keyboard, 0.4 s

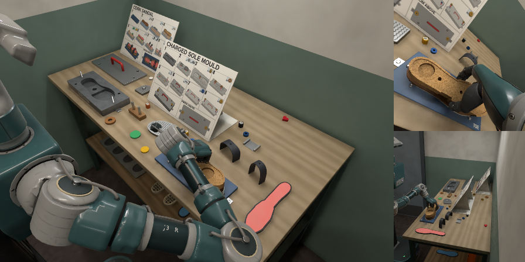R -11 711 606, -1 100 0, 71 1 70, 60, tips 15 6 125, 24 78 125, 6 84 125, -10 42 56, -22 42 51. Base. Camera 772, 0 68 74, 100 1 0

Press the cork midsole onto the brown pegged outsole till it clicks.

> f9 w3 x14
